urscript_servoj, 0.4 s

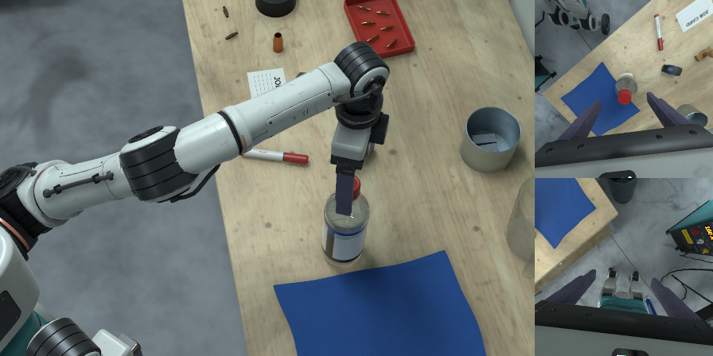R joints 124 2 -78 73 120 -110 80, 370 41 1232, 0 0 -100, 0 -100 0, 128. L joints 134 11 111 62 43 91 -46, 430 567 1164, 6 -6 -100, -31 95 -7, 106. Torso joints 380. Camera 734 -86 2396, -29 41 -87, 83 56 -2
servoj([2.1593, 0.0288, -1.3678, 1.2732, 2.1013, -1.9156, 1.4003]) # right
rq_move(0) # right
servoj([2.3372, 0.1896, 1.9292, 1.0781, 0.7591, 1.5876, -0.7992]) # left
rq_move(45) # left
set_torso([0.380])

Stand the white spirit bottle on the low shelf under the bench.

servoj([2.1589, 0.0276, -1.3681, 1.2724, 2.1009, -1.9152, 1.4002]) # right
servoj([2.2887, 0.1465, 1.8050, 1.1138, 0.8926, 1.6169, -0.1951]) # left
rq_move(35) # left
